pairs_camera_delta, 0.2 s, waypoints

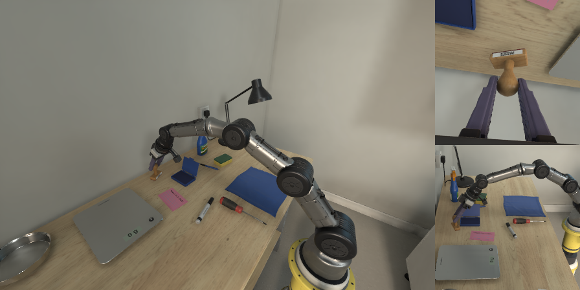R -293 98 805, -46 62 64, -53 39 -76, 30. Camera 556, 0 -89 -45

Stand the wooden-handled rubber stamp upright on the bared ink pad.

position x=+17 y=-4 z=+4 rotation rx=+0.1 ry=-7.9 rz=-4.5 grip=-30
